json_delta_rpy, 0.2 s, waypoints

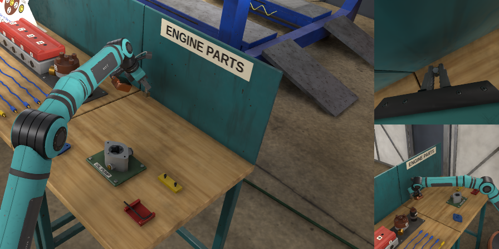R 735 740 85, 56 7 -82, 13 -99 0, 12. Camera 267 -564 930, 37 71 -60, 91 -39 11

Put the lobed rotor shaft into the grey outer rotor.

{"arm": {"position": {"x": 0.0, "y": 0.5, "z": 4.7}, "rotation": {"roll": 0.1, "pitch": -0.1, "yaw": 0.0}, "grip": 0.00}}
